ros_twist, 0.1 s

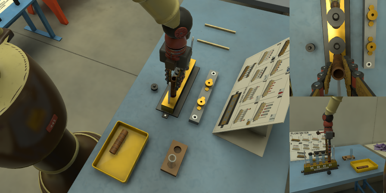R 571 279 969, 1 0 -100, 99 -17 1, 23. Camera 648 -201 1668, -20 48 -86, 96 28 -7

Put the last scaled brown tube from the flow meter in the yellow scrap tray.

twist: {linear: {x: -0.156, y: 0.018, z: 0.071}, angular: {x: 0.00, y: 0.00, z: 0.00}}
gripper: {position: 0.018}
